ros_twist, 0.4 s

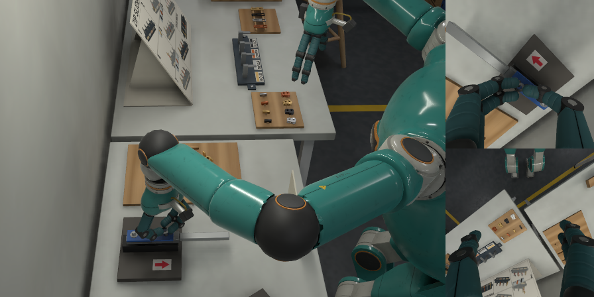R 368 -53 242, 0 0 -100, 0 100 0, 126, tips 0 -75 146, 12 74 147, -12 74 147. L 481 428 65, 0 0 -100, 36 93 0, 4, tips 0 13 130, 12 -9 131, -12 -8 131. Camera 79 996 971, 32 -65 -69, -88 -47 3

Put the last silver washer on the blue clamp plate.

right_twist: {linear: {x: 0.000, y: 0.000, z: 0.000}, angular: {x: 0.00, y: 0.00, z: 0.00}}
right_gripper: {position: 0.126}
right_thumb: {thumb_x: 0.000, thumb_y: 0.000, thumb_z: 0.000}
right_index: {index_x: 0.000, index_y: 0.000, index_z: 0.000}
right_middle: {middle_x: 0.000, middle_y: 0.000, middle_z: 0.000}
left_twist: {linear: {x: -0.003, y: -0.003, z: -0.005}, angular: {x: 0.00, y: 0.00, z: 0.00}}
left_gripper: {position: 0.000}
left_thumb: {thumb_x: 0.000, thumb_y: 0.000, thumb_z: 0.000}
left_index: {index_x: 0.000, index_y: 0.000, index_z: 0.000}
left_middle: {middle_x: 0.000, middle_y: 0.000, middle_z: 0.000}
